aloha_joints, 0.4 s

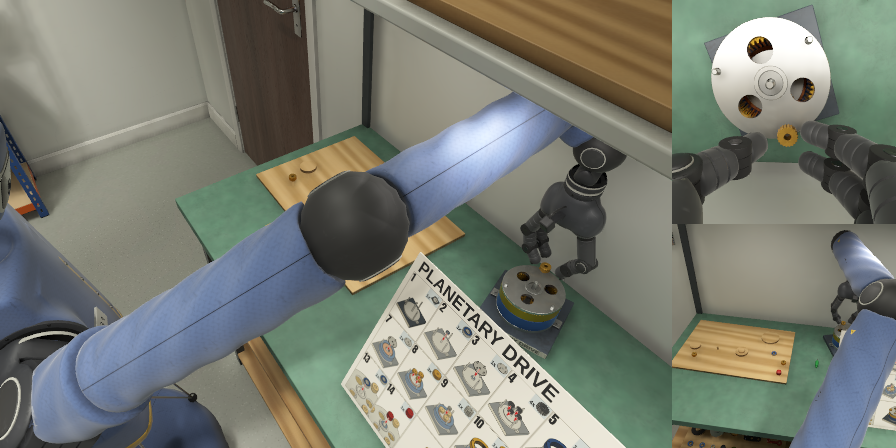R joints 132 21 -147 58 -80 52 20, 941 -402 115, 0 0 -100, -3 100 0, 28, tips 0 -26 177, 15 24 178, -15 25 178. Torso joints 340. Base. Camera 293 -747 844, 34 62 -71, 87 -49 -2
[2.300, 0.358, -2.573, 1.020, -1.395, 0.911, 0.357, 0.19, 0.000, -0.026, 0.177, 0.015, 0.024, 0.178, -0.015, 0.025, 0.178, 0.340, 0.000, 0.000, 0.000]

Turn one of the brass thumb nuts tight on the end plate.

[2.305, 0.352, -2.580, 1.032, -1.380, 0.919, -0.432, 0.19, 0.000, -0.027, 0.177, 0.015, 0.024, 0.178, -0.015, 0.025, 0.178, 0.340, 0.000, 0.000, 0.000]
